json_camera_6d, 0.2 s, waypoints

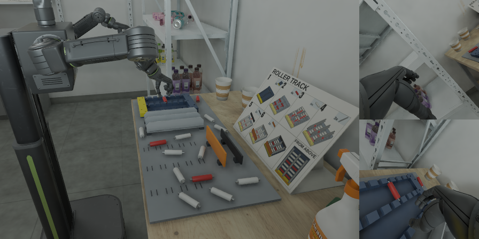R -73 -122 1191, 1 89 46, 83 -26 49, 30, tips 13 18 104, 20 60 105, 6 60 105, -8 34 53, -18 33 49. L -301 -469 1467, 30 80 52, -91 40 -9, 81, tips 13 10 103, 18 -89 104, 3 -90 105, -11 -90 102, -24 -88 86. Base. Camera 541, 0 -89 -46
{"right": {"position": [-0.073, -0.122, 1.191], "rotation": [-0.552, -0.376, 0.744, 0.834, -0.260, 0.487], "gripper": 0.030, "thumb": [0.013, 0.018, 0.104], "index": [0.020, 0.060, 0.105], "middle": [0.006, 0.060, 0.105], "ring": [-0.008, 0.034, 0.053], "little": [-0.018, 0.033, 0.049]}, "left": {"position": [-0.301, -0.469, 1.467], "rotation": [0.281, 0.443, -0.851, -0.912, 0.399, -0.093], "gripper": 0.081, "thumb": [0.013, 0.010, 0.103], "index": [0.018, -0.089, 0.104], "middle": [0.003, -0.090, 0.105], "ring": [-0.011, -0.090, 0.102], "little": [-0.024, -0.088, 0.086]}, "base": [0.000, 0.000, 0.000]}

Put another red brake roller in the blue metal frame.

{"right": {"position": [-0.078, -0.096, 1.115], "rotation": [-0.819, -0.256, 0.513, 0.573, -0.371, 0.731], "gripper": 0.030, "thumb": [0.013, 0.018, 0.104], "index": [0.020, 0.060, 0.105], "middle": [0.006, 0.060, 0.105], "ring": [-0.008, 0.034, 0.055], "little": [-0.018, 0.033, 0.050]}, "left": {"position": [-0.301, -0.469, 1.467], "rotation": [0.282, 0.444, -0.850, -0.912, 0.400, -0.094], "gripper": 0.081, "thumb": [0.013, 0.010, 0.103], "index": [0.018, -0.089, 0.104], "middle": [0.003, -0.090, 0.105], "ring": [-0.011, -0.090, 0.102], "little": [-0.024, -0.088, 0.086]}, "base": [0.000, 0.000, 0.000]}
